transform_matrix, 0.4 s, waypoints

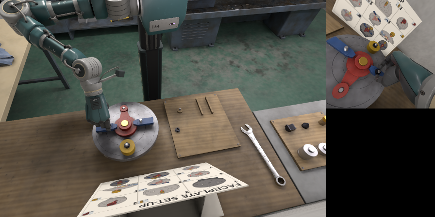R 430 -311 110, -1 -1 -100, 100 -3 -1, 12, tips 15 28 124, 15 65 125, 7 45 63, -10 42 56, -22 42 51. Base. Camera 840 -230 734, -55 19 -82, 30 95 2
matrix: 0.034 0.999 -0.011 0.430 0.999 -0.034 -0.007 -0.311 -0.007 -0.011 -1.000 0.110; gripper: 0.012; thumb: 0.015 0.028 0.124; index: 0.015 0.065 0.125; middle: 0.007 0.045 0.063; ring: -0.010 0.042 0.056; little: -0.022 0.042 0.051
base: 0.000 0.000 0.000

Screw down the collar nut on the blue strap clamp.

matrix: -0.526 0.850 -0.003 0.431 0.850 0.526 0.002 -0.311 0.003 -0.002 -1.000 0.109; gripper: 0.013; index: 0.015 0.066 0.125; middle: 0.006 0.043 0.071; ring: -0.010 0.041 0.063; little: -0.022 0.040 0.057
